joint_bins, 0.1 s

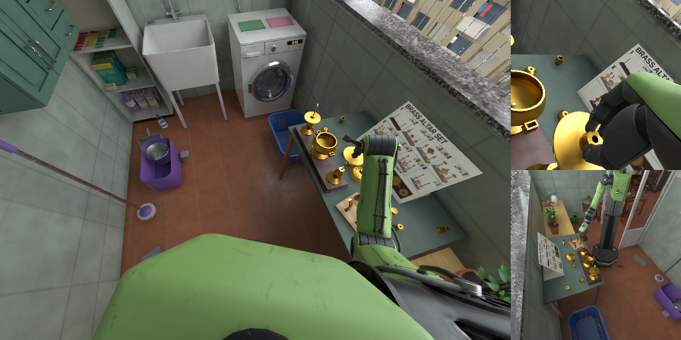R joints 17 20 100 -80 30, 571 -320 309, 7 -2 -100, 87 -49 7, 13, tips 15 34 124, 24 62 124, 6 63 125, -10 43 56. Torso joints 850. Base. Camera 114 11 886, 47 9 -88, 18 -98 0

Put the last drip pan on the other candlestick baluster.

127 128 127 130 128 0 128 128 128 128 128 128 128 128 128 128 128 128 128 128 128 128
